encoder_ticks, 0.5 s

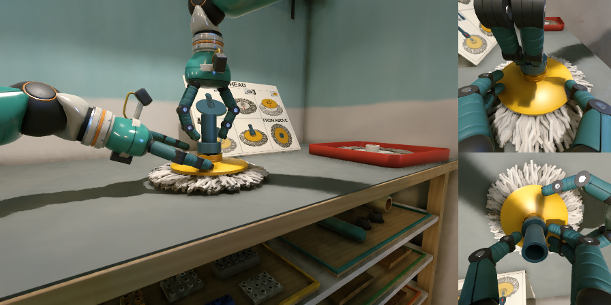R joints -34 146 65 82 -61 80 135, 557 -264 93, 0 0 -100, 18 98 0, 42, tips 0 -30 145, 12 29 147, -12 29 147. L joints 92 23 -49 74 -80 43 -141, 555 -224 47, 0 -94 -35, -100 3 -9, 100, tips 0 59 145, 12 -58 147, -12 -58 146. Torso joints 333. Base. Camera 165 -51 114, 82 -55 -14, -56 -83 0
1662,3714,2787,2976,1355,2958,3581,42,0,-30,145,12,29,147,-12,29,147,3093,2311,1494,2896,1142,2540,448,100,0,59,145,12,-58,147,-12,-58,146,333,0,0,2048

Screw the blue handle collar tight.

1611,3706,2859,2970,1316,2984,2894,42,0,-30,145,12,29,147,-12,30,146,3088,2308,1484,2889,1131,2539,441,85,0,55,146,12,-58,147,-12,-53,147,334,0,0,2048
